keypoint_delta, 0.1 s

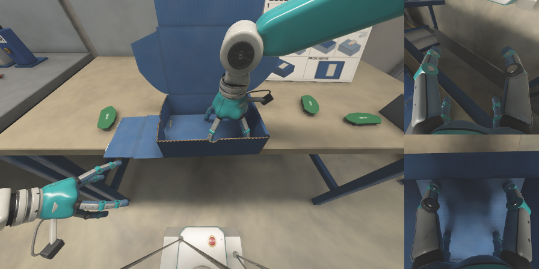R 67 297 267, 0 100 1, -69 0 -73, 126, tips 0 -74 123, 74 0 122, 0 73 123, -73 0 123. L -249 376 122, 53 72 45, -28 65 -71, 126, tips 0 73 123, 73 0 123, 0 -72 123, -72 0 123. Base. Head 0 50. Camera 1109, 0 77 64, 100 0 0

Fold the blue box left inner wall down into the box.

R500510500500500499500499499t500501500i499500501m500499500r500500501 L500504517500499501500499500t500500500i499500500m500500500r500500500
